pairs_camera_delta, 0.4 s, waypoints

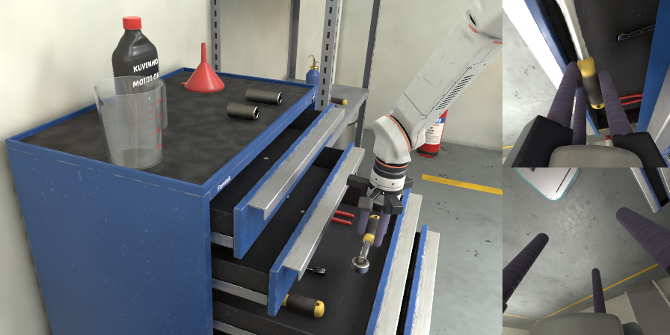R 642 -112 509, -2 90 45, -91 -20 36, 116. L 271 147 980, -7 88 47, -89 -27 37, 39. Camera 1329, 2 -89 -45

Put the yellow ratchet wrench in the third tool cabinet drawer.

R: position x=+0 y=+0 z=+0 rotation rx=+0.1 ry=+0.0 rz=+0.0 | L: position x=-9 y=+68 z=+36 rotation rx=-0.2 ry=-0.1 rz=+0.1 grip=-9
